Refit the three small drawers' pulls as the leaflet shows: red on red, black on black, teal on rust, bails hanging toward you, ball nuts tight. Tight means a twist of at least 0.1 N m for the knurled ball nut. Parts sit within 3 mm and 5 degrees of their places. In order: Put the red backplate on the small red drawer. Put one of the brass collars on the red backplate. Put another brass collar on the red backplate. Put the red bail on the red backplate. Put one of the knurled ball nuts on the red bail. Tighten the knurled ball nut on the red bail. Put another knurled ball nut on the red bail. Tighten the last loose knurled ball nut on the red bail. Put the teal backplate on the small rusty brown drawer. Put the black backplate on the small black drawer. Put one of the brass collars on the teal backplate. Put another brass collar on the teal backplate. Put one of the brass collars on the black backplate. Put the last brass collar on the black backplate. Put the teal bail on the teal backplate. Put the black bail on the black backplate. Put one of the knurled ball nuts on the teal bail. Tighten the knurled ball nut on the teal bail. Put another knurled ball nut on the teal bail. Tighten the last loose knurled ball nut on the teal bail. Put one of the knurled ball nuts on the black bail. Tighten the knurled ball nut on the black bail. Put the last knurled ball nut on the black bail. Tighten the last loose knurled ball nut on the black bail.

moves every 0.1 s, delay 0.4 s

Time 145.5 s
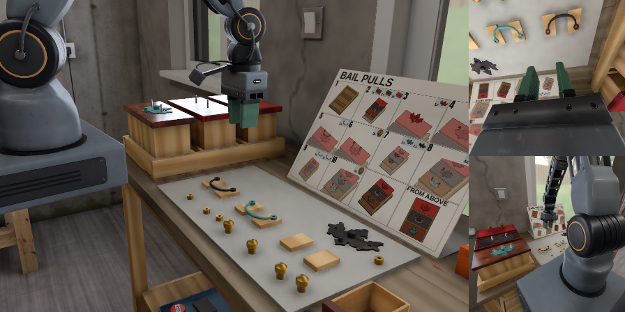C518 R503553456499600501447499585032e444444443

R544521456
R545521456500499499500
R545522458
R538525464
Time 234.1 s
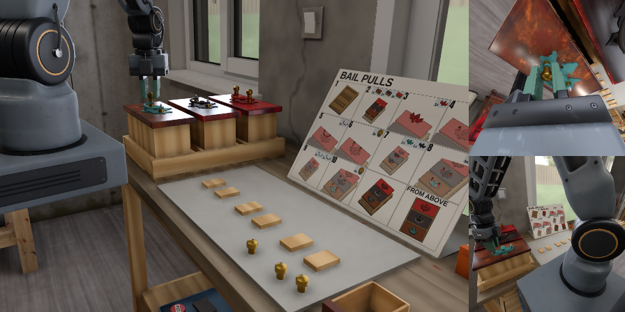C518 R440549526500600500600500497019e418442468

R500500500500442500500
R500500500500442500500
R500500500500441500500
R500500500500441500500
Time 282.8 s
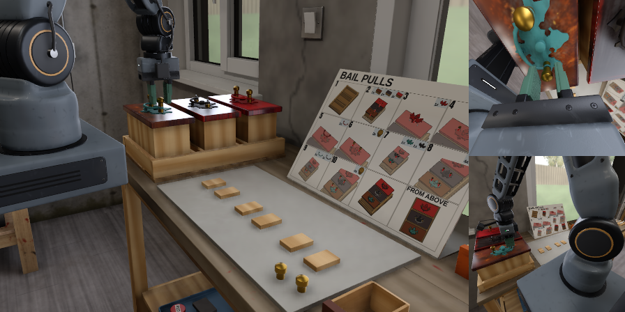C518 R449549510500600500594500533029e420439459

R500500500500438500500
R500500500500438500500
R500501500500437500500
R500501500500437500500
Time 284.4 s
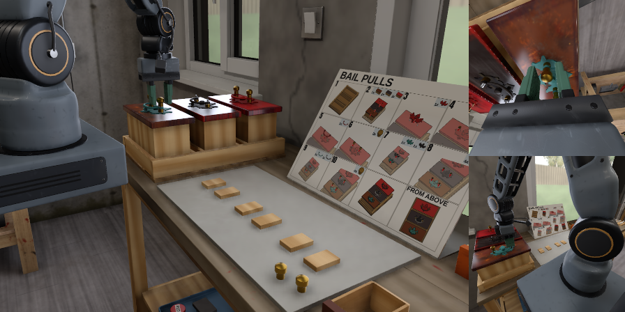C518 R449550510500600500413500450029e420439459

R500500500500437500471
R501500500500438500500
R500500500500442500500
R500500500500462500500
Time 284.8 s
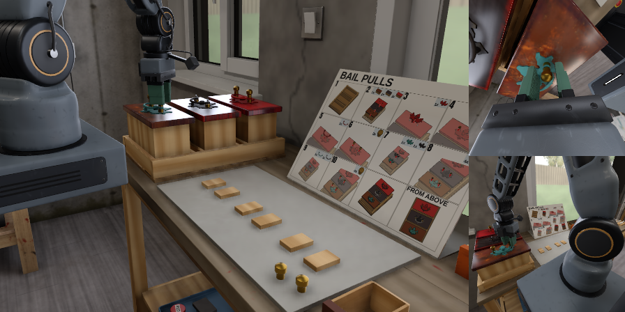C518 R449550510500600500485500401029e420439459

hold
hold
R500500500500500500500
hold
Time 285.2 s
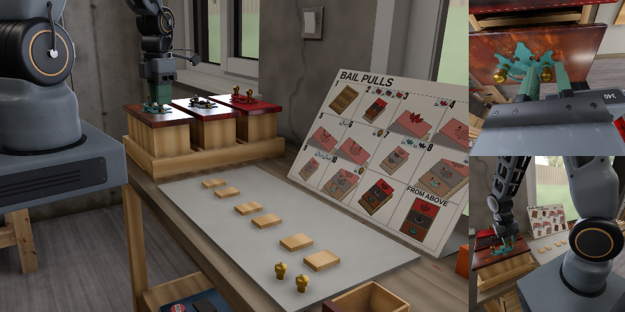C518 R449550510500600500567500426029e420439459

hold
R500500499500525500500
R500500499500550500500
R500500499500561500500
R500500499500561500500
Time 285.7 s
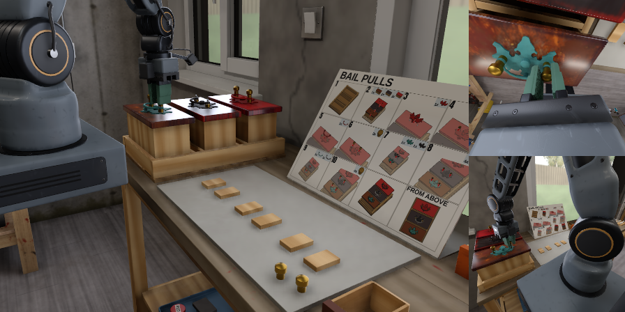C518 R449550510500600500576500435017e420439459

R500500499500562500500
R500500499500563500500
R500500499500563500500
R500500499500563500500
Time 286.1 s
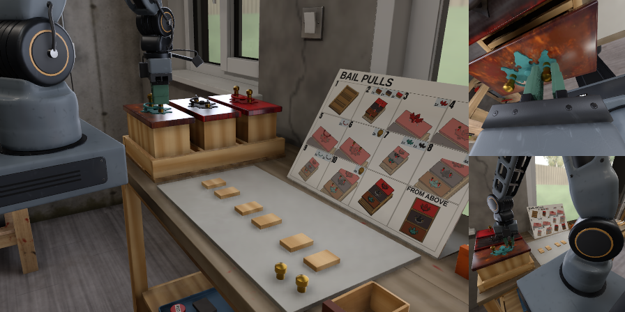C518 R449550510500600500519500402017e420439459

R500500499500562500500
R500500499500562500500
R500500500500562500500
R500500500500563500500
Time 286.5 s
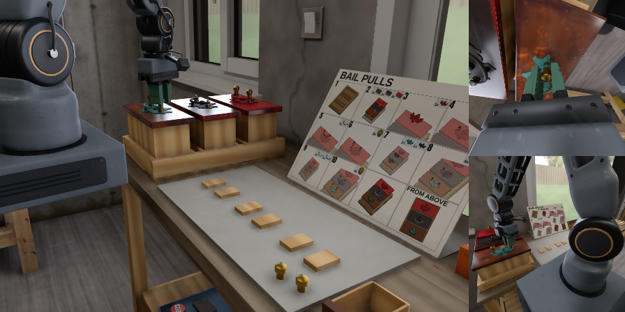C518 R449550510500600500443500418017e420439459

R500500500500562500500
R500500500500563500500
R500500500500562500500
R501500500500562500500
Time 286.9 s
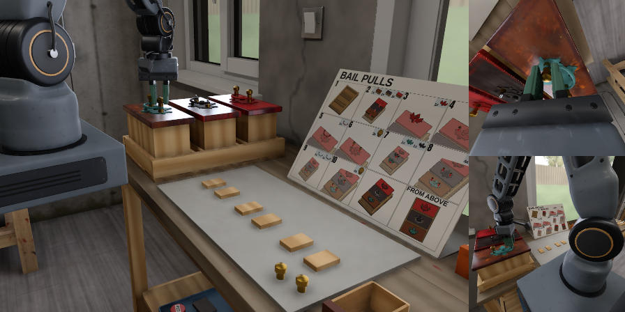C518 R449550510500600500400500493017e420439459

R500500500500562500500
R500500500500562500500
R500500500500562500500
R500501500500562500500
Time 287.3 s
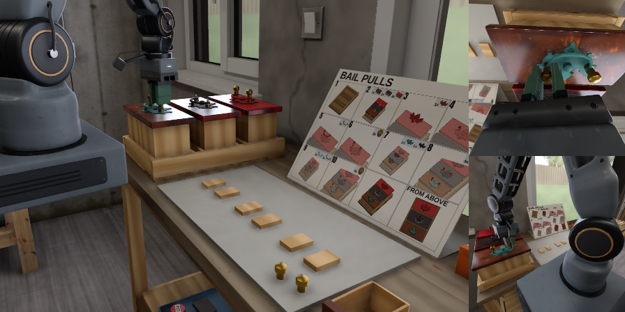C518 R449550510500600500441500581017e420439459

R500501500500562500500
R501501500500563500514
R501501500500562500512
R501501500500554500500
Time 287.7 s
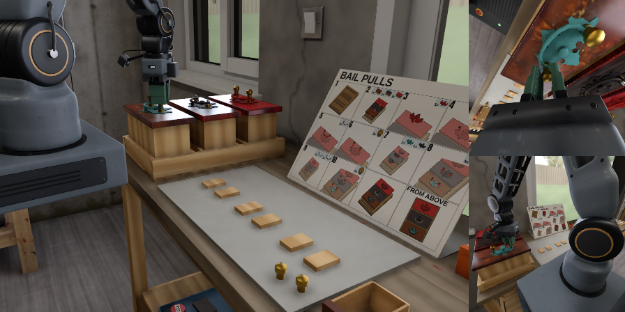C518 R449550510500600500526500597017e420439459

R500501499500512500500
R500500499500466500500
R500499500500443500500
R500499500500438500500
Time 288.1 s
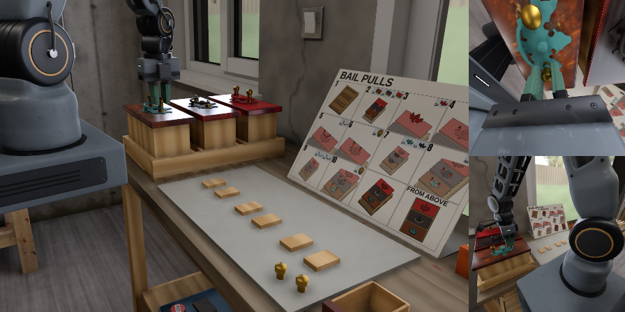C518 R449550510500600500592500540021e420439459

R500500500500437500500
R500500500500438500500
R500500500500438500500
R500500500500438500500
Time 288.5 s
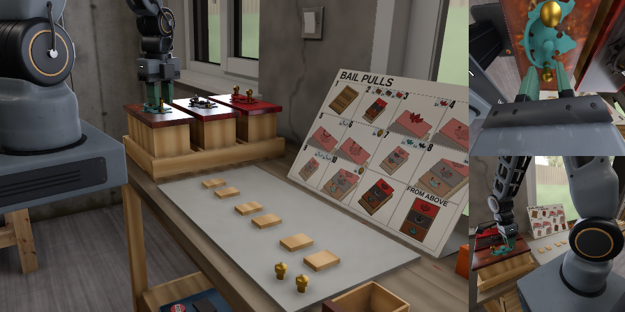C518 R449550510500600500565500576029e420439459

R500500500500437500500
R500500500500437500500
R500500500500438500500
R500500500500438500500
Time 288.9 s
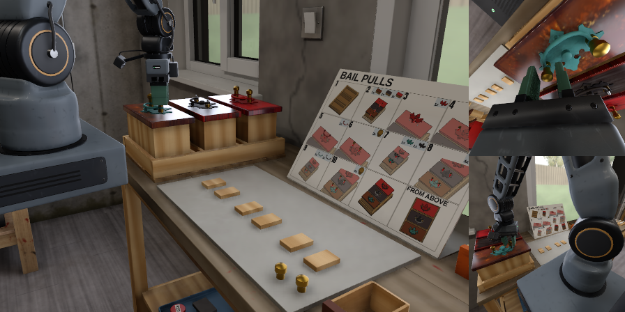C518 R449550510500600500493500600029e420439459

R500500500500437500500
R500500500500438500500
R500500500500438500500
R500500500500437500500
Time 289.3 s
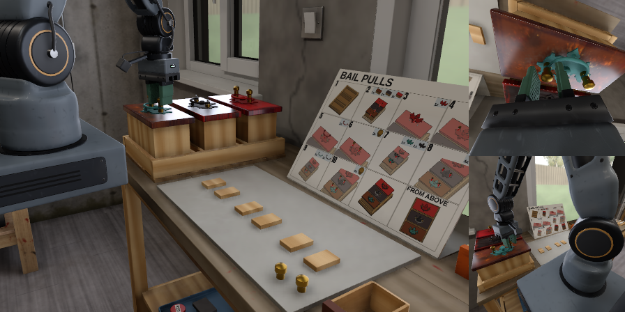C518 R449550510500600500411500547029e420439459

R500500500500437500500
R501500500501438500500
R501500500501438500500
R500500500500438500500
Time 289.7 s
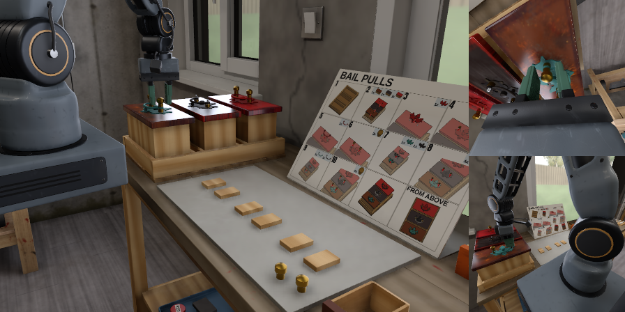C518 R449550510500600500409500460029e420439459

R500500500500438500500
R500500500500437500471
R500499499500438500500
R499499499500442500500
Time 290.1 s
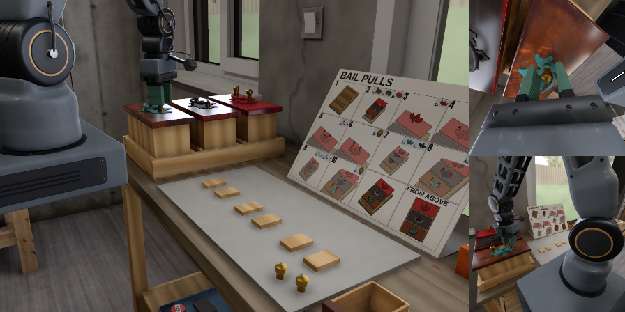C518 R449550510500600500474500403029e420439459

R500500500501463500500
R500500500
R500500500500498500500
hold
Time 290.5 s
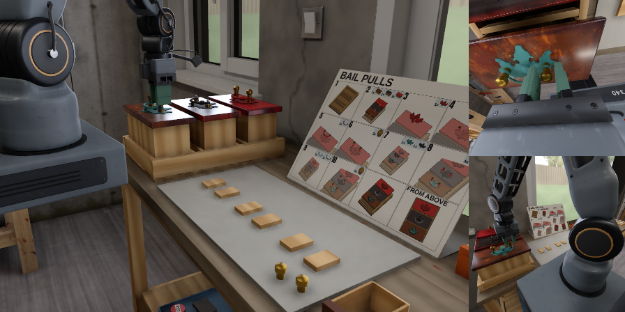C518 R449550510500600500560500420022e420439459

hold
hold
R500500500500523500500
R500500501500546500500
R500500501500557500500
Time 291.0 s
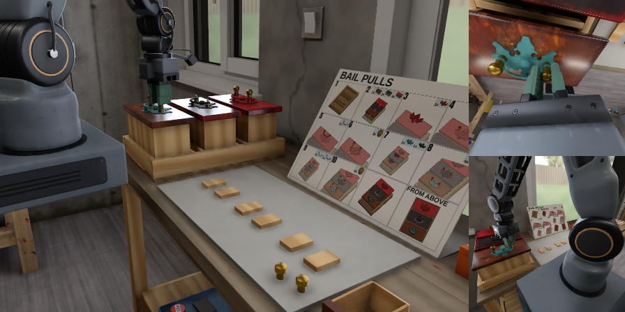C518 R449550510500600500576500435017e420439459

R500500501500557500500
R500500500500557500500
R500500500500557500500
R500500500500558500500
